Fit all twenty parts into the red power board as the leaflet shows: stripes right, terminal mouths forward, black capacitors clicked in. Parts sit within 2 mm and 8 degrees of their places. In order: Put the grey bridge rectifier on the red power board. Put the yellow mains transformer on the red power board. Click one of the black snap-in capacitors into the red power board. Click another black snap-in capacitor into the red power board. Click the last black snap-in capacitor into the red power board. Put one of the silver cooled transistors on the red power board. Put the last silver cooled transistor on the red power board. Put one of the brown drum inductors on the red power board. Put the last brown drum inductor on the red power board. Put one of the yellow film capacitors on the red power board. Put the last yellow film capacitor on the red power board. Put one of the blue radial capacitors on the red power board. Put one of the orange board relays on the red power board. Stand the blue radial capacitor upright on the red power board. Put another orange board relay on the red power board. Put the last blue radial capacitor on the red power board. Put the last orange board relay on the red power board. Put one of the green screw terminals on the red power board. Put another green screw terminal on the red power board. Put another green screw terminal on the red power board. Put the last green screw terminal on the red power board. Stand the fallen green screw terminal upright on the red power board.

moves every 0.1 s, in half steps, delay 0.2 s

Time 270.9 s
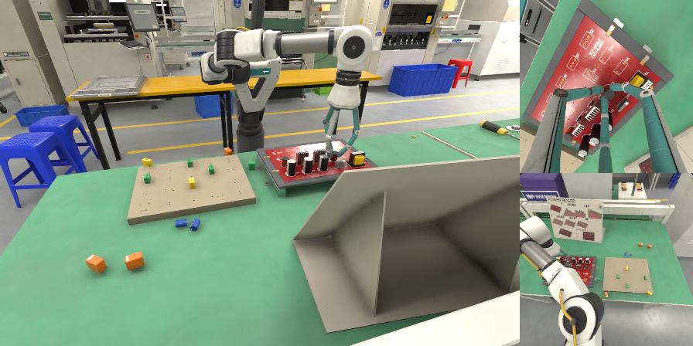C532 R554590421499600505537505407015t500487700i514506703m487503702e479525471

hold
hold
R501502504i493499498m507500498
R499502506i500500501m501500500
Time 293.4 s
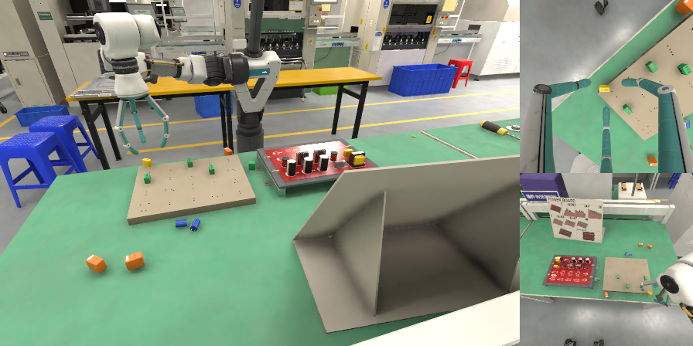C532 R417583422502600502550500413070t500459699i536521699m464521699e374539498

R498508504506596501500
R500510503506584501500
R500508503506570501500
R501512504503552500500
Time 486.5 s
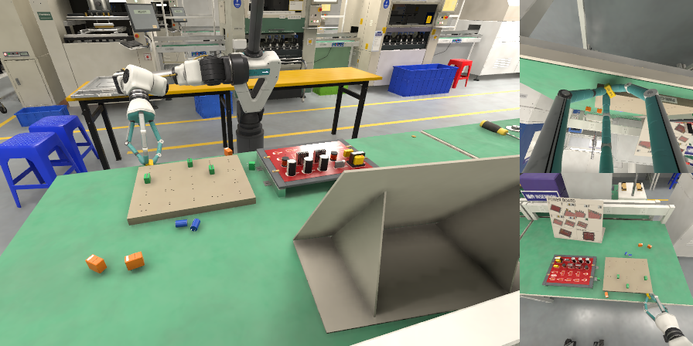C532 R413598424521569430597475504007t500494699i515509700m494503698e352568553

R502484493510500503500
R502482493508500504500
R502482493508500504500
R504482492508500504500
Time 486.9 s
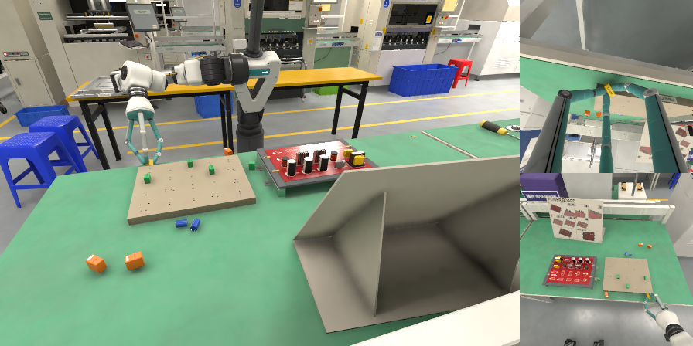C532 R413598424520573435597476502006t500495699i516508701m495503698e353566549

R502482493510502503500t500496501m497501502
R502482493507502502500t500496501m497501502
R501498504497500500500
Rt500498500m498502501
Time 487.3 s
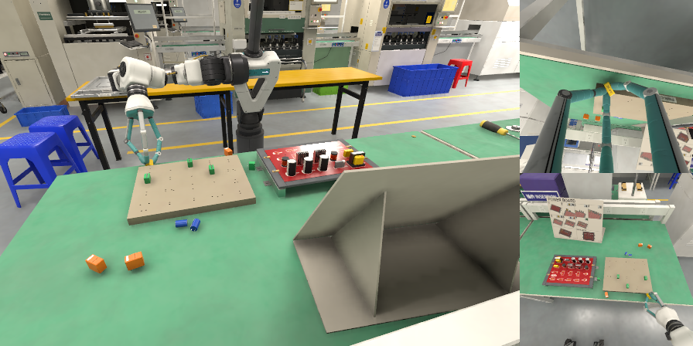C532 R414597423518577439597478501009t500493699i518506701m494503699e353564544

R496498505t500499500
Rm501502500
Rt500501500m503502499
R498494501498498501500i484493494m502501499
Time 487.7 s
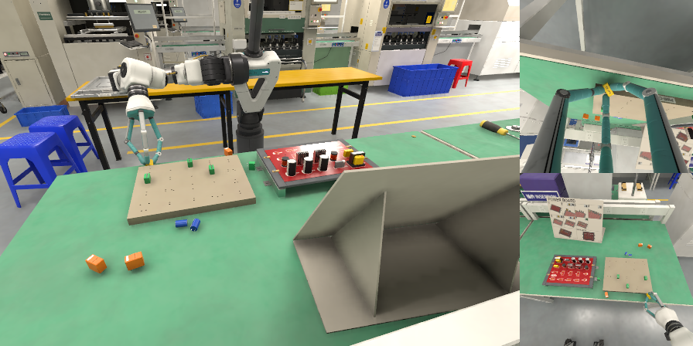C532 R414598424519576438597477502011t500491699i515505700m491504700e353564545

R500494500496494508500t500499500i496498499m501500500
R501496502492486513500i501500500m499500500
R502498503488478521500t500498500i501500500m498501501
R504500505486472525500t500497500i500500499m497501500
R505502506484468529500t500497500i501500499m497502500
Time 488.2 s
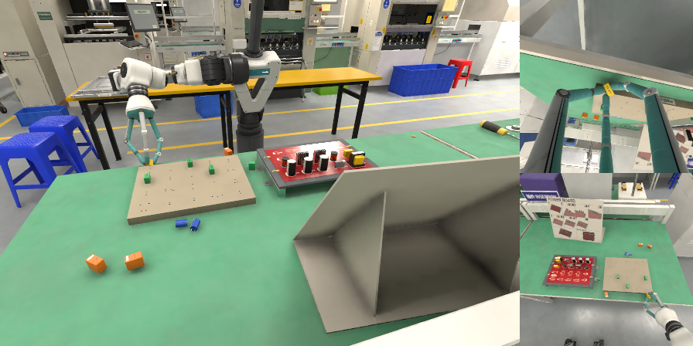C532 R414597424518576437598480505013t500490699i518506701m491504700e353564545

R505502506482468530500t500493500i504503499m493505500
R505502506482468530500t500493500i504504499m492506500e500510517
R505502506484470529500i501503499m494506499
R504498505487474522500i497501500m499502500
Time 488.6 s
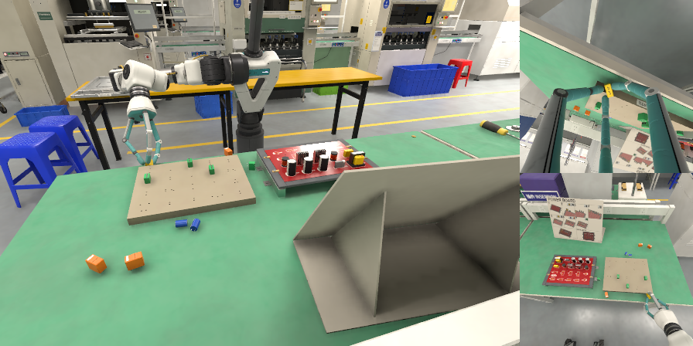C532 R414598424518573434597496522020t500486700i519508700m486506700e352564548

R504498505490480517500i496499500m501500500
Rm502499500
Ri498499500
hold
